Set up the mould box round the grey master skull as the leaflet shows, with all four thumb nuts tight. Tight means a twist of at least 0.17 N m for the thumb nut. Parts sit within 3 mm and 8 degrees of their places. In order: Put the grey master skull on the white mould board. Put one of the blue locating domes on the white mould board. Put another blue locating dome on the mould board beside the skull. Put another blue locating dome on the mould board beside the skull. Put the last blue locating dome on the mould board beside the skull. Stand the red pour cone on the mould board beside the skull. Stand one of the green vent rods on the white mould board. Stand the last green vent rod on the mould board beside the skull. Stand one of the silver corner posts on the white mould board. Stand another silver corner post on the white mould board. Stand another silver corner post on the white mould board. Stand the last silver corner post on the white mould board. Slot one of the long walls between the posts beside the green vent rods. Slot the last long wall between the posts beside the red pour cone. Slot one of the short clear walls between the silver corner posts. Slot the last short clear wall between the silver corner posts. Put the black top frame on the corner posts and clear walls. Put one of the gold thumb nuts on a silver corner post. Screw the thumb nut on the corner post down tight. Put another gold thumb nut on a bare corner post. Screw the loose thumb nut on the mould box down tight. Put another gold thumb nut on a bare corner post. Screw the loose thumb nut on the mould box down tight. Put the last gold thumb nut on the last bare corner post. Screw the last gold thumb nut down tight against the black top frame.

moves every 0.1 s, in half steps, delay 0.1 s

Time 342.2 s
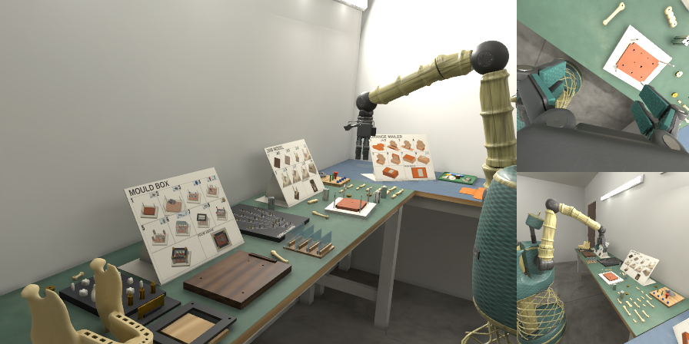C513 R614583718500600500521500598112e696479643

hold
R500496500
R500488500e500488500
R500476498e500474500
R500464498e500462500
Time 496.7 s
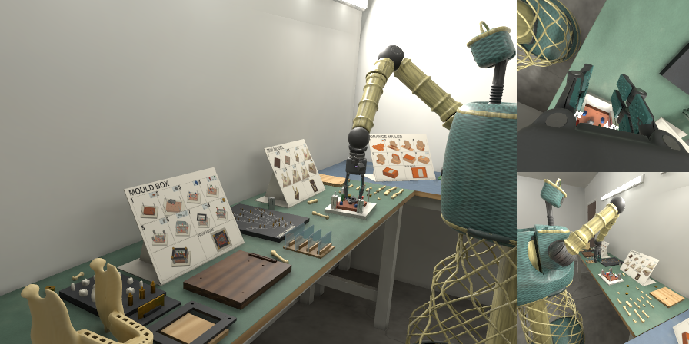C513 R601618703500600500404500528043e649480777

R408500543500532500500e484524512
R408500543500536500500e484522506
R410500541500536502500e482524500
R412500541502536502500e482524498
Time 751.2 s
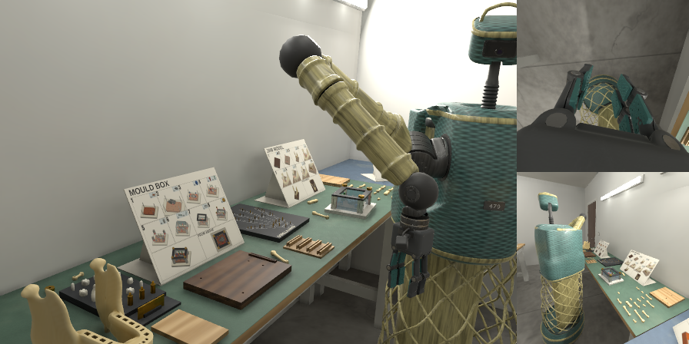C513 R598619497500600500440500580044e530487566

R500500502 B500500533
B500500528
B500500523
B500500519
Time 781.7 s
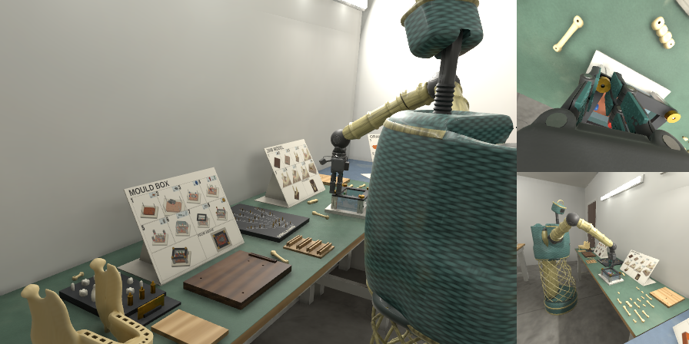C513 R595626743499600500535500594020e675503682

R500500498498610500500
R498500498498608498500e448464484
R498500496500608498500
R498500496500610498500e442466482
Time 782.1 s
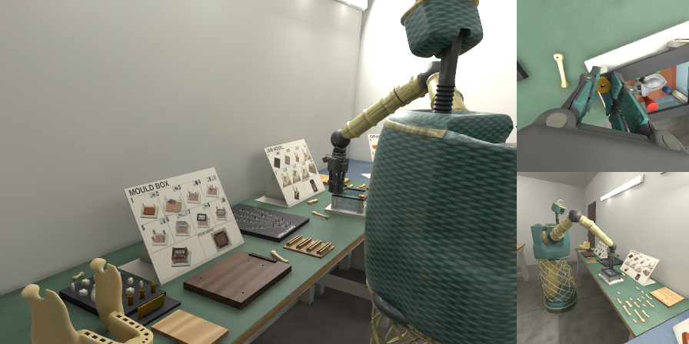C513 R595626743500600500596501527020e662493678

R498502496500610498500
R498502496498608498500
R498502496498608498500
R498502496500610498500e430476478
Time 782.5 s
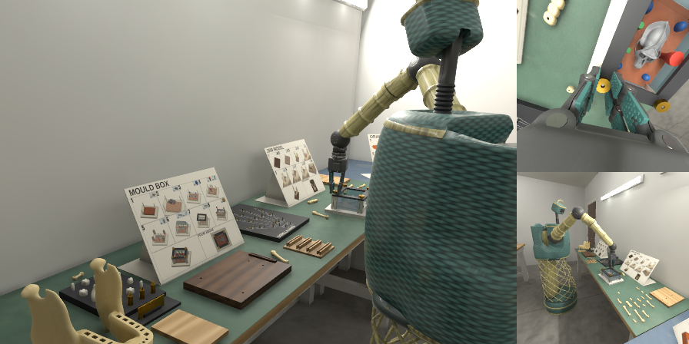C513 R595626743499600500585500447020e648486673

R498502496500610498500
R498502496498610498500
R498502496498610498500
R496504496500608498500e426492476
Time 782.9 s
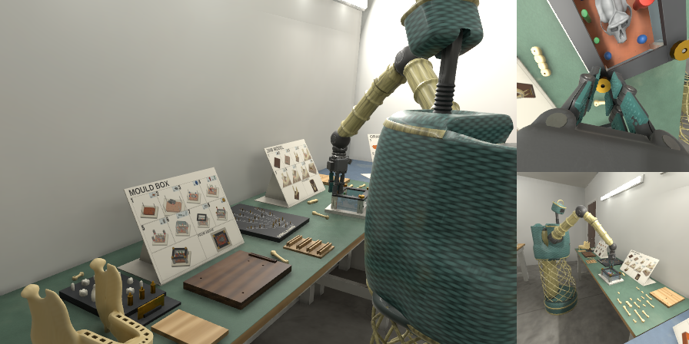C513 R595626744499600500527500404020e637483670

R496504494500608498500
R498504494498610498500
R496504494498580498500
R496504494498536498500
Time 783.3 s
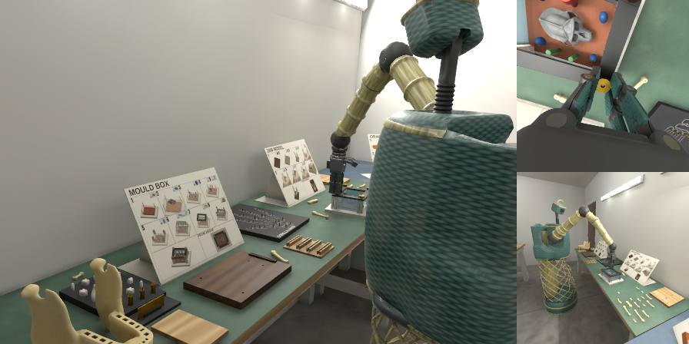C513 R595626744500600500441500419020e618482663

hold
hold
R500500500500500500500
hold
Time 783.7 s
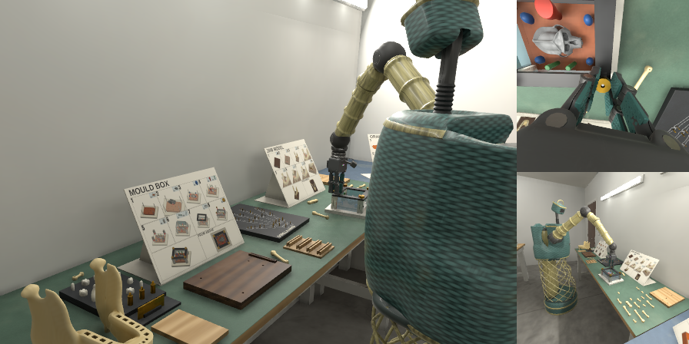C513 R595626744500600500434500425020e617482663

hold
hold
R496502496500498500515
R496504494500490500511
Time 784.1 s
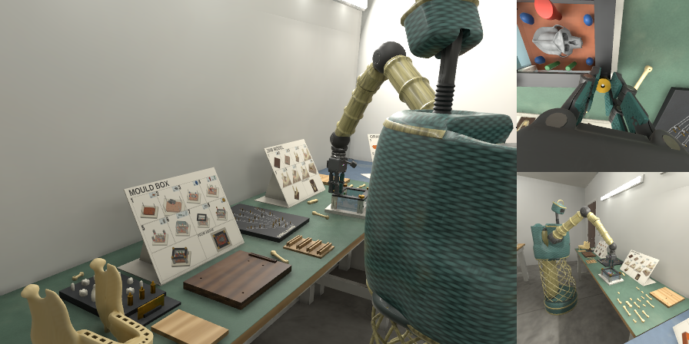C513 R595626744500600500434500425020e617482663

R496504496498454500500
R500500498500418500500
R502498500500400502500e572500524
R500498500500398502500
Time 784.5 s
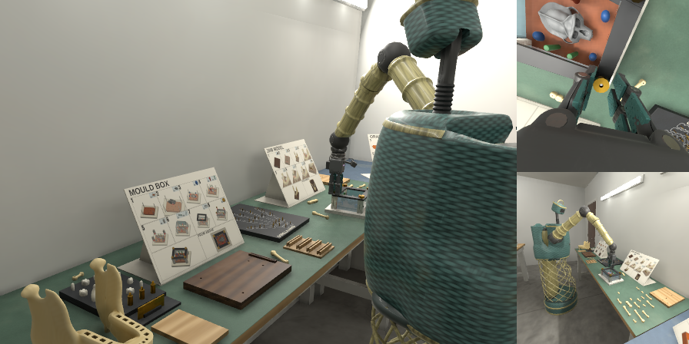C513 R595627743500600500471500404031e622482665

R500498500500398500500e574510526
R498498500500396500500
R500498500500398500500
R500498498500398500500e568518522
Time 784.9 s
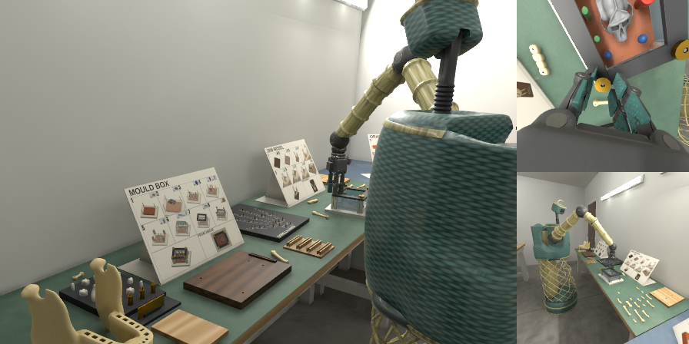C513 R595626743500600500556500417031e641485671

R498498498500398502500
R500498500500396502500
R500500500500396500500e562530522
R500500498500398500500
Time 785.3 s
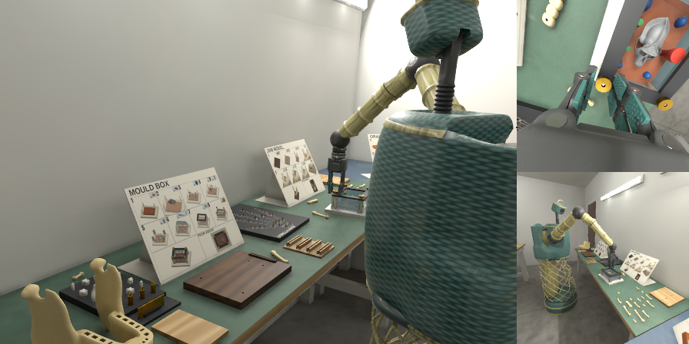C513 R595626743500600500596500472031e652488675

R500500500500398500500
R500498500500396500500e556536518
R500498498500396500500
R500498500500398502500
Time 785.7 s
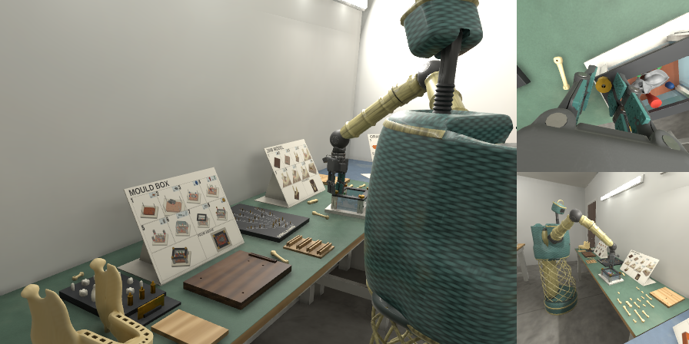C513 R595626743500600500583500556031e667497680

R498500498500398502500e546538514
R500500498500398500500
R500500500500398500500e536536512
R498498500500396500500
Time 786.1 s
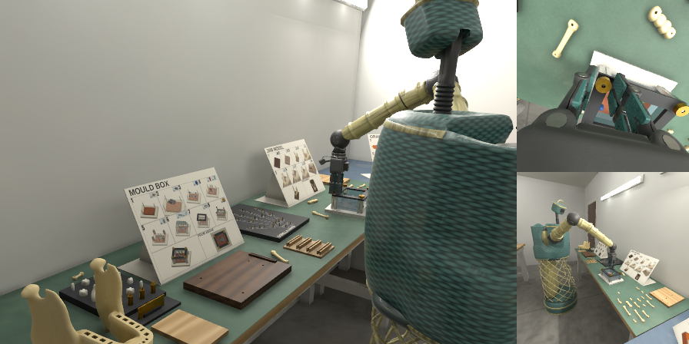C513 R595626743500600500519500598031e676505682

R500500498500398500500e530534510
R500498498500398500500
R500498500500398502500
R500500498500398502500e526530506
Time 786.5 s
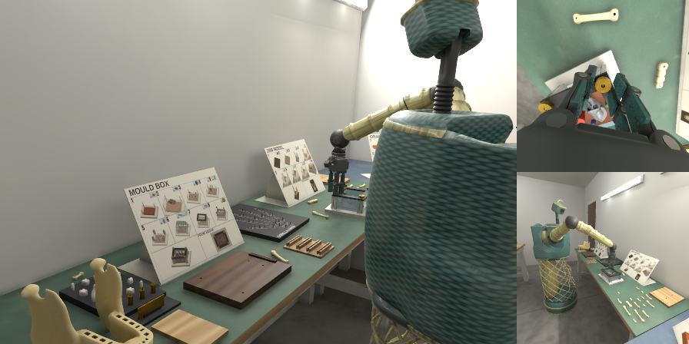C513 R595626743500600499444500583031e682512684

R500500498502396500500
R500500498502396500500e520526506
R498498498500398500500
R498498500500398500500e516524504
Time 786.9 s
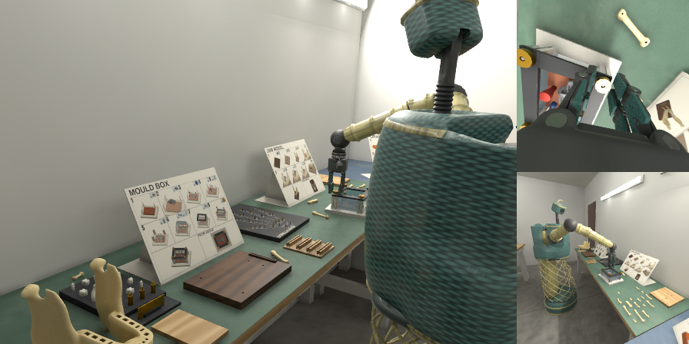C513 R595626743500600500402500519031e686517685

R498500500500396500500
R500500498500398500500
R500498498500396500500e514522504
R500498498500404500500
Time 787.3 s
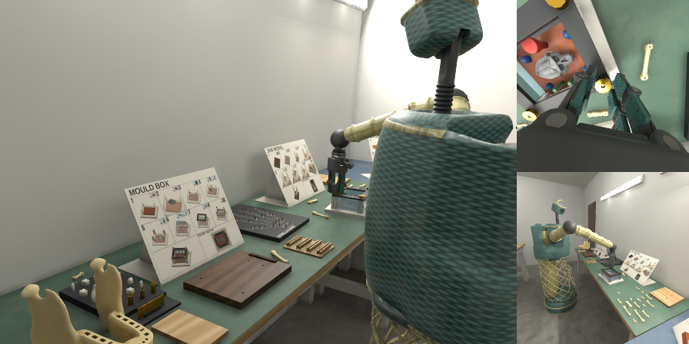C513 R595626743500600500417500444031e689522686

R500500500500442500500
R498500500500478500500
hold
hold
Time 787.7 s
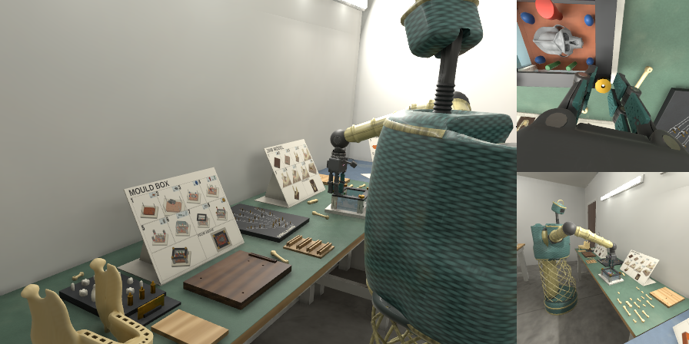C513 R595627743500600500435500424031e690523686

R500498498500502500469
R500498498500510500500
R500498498500546500500e500496498
R500498498500582500500
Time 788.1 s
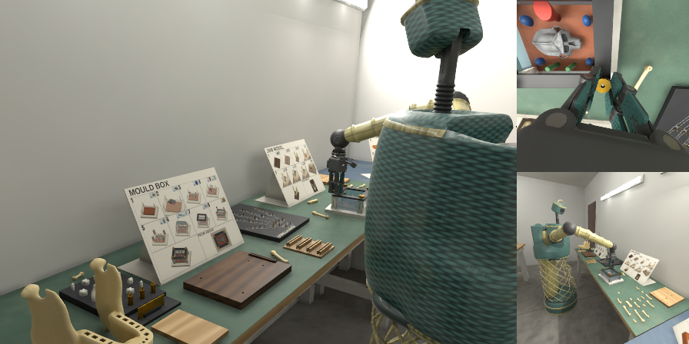C513 R595626743500600500424500435020e690523686

R500498498500600500500
R500498498500604500500e488482498
R500498498500606500500
R500498498500604500500e486478496
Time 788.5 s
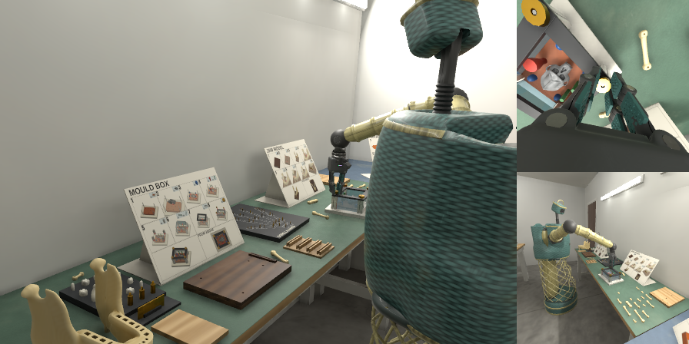C513 R595627743499600500400499506020e687518685

R500498498500604500500
R500498498500604498500e482476496
R500500498500606498500
R500500498500606500500
